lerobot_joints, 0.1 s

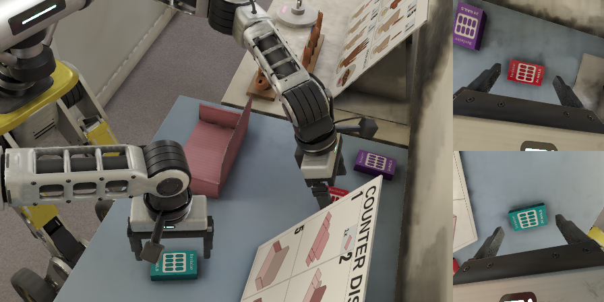R joints 98 26 -106 80 -81 79 -77, 513 -128 54, 0 0 -100, -78 -63 0, 100. L joints 84 12 -86 47 64 -74 56, 672 147 56, 39 13 -91, 32 -95 0, 102. Torso joints 331. Base. Camera 818 -431 753, -38 57 -73, 81 58 3
{"right_j1.pos": 97.7, "right_j2.pos": 26.4, "right_j3.pos": -106.4, "right_j4.pos": 80.0, "right_j5.pos": -80.6, "right_j6.pos": 78.8, "right_j7.pos": -77.1, "right_grip.pos": 91, "left_j1.pos": 84.2, "left_j2.pos": 12.4, "left_j3.pos": -85.6, "left_j4.pos": 47.1, "left_j5.pos": 63.9, "left_j6.pos": -74.4, "left_j7.pos": 56.3, "left_grip.pos": 93, "t1.pos": 331.4, "forward.pos": 0.0, "left.pos": 0.0, "turn_left.pos": 0.0}

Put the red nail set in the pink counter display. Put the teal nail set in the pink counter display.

{"right_j1.pos": 97.5, "right_j2.pos": 26.4, "right_j3.pos": -106.5, "right_j4.pos": 80.0, "right_j5.pos": -80.7, "right_j6.pos": 78.5, "right_j7.pos": -77.1, "right_grip.pos": 91, "left_j1.pos": 84.0, "left_j2.pos": 12.4, "left_j3.pos": -85.6, "left_j4.pos": 47.0, "left_j5.pos": 63.8, "left_j6.pos": -74.2, "left_j7.pos": 56.3, "left_grip.pos": 93, "t1.pos": 331.3, "forward.pos": -0.1, "left.pos": 0.0, "turn_left.pos": 0.0}
